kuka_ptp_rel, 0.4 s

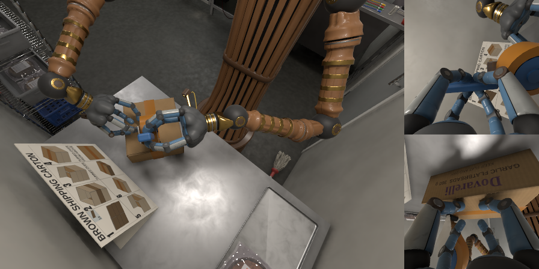R joints 40 78 -101 64 125 -82 -149, 724 -197 1007, -34 57 -75, -88 9 46, 51, tips 0 -35 178, 36 0 179, 0 36 179, -36 0 179. L joints 54 43 -90 115 8 -23 100, 774 -22 1204, 77 -64 -1, -58 -69 -43, 18, tips 0 18 173, 14 2 172, -13 -20 174, -24 -5 175. Torso joints 453. Base. Camera 904 208 1700, -41 -18 -89, -56 82 9

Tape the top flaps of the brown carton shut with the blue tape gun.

R: GRIP(61.2)
R: SET_index({index_x -0.6, index_y -0.9, index_z 0.3})
L: PTP_REL {A1 0.35, A2 2.08, A3 0.33, A4 -1.52, A5 2.00, A6 1.78, A7 0.14}
L: GRIP(3.2)
L: SET_thumb({thumb_x 0.0, thumb_y 1.0, thumb_z 0.6})
L: SET_middle({middle_x 1.0, middle_y 0.0, middle_z 1.0})
